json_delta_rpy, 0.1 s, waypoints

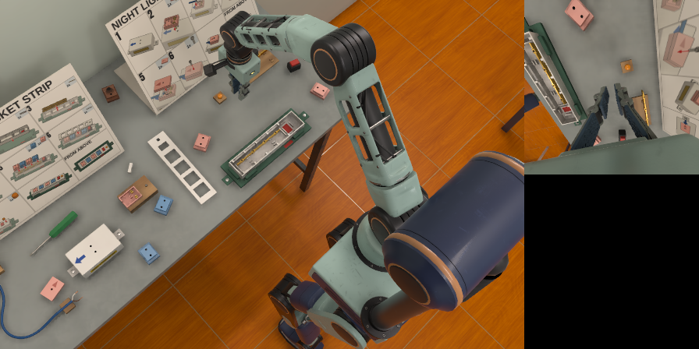R 584 -72 79, -1 -3 -100, 100 -1 -1, 16. Base. Camera 26 489 1467, 23 -29 -93, -69 -72 6

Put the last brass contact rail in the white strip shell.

{"arm": {"position": {"x": 46.9, "y": -37.9, "z": 0.6}, "rotation": {"roll": 2.6, "pitch": -0.1, "yaw": 0.1}}, "base": {"forward": -0.2, "left": 0.4, "turn_left": 0.0}}
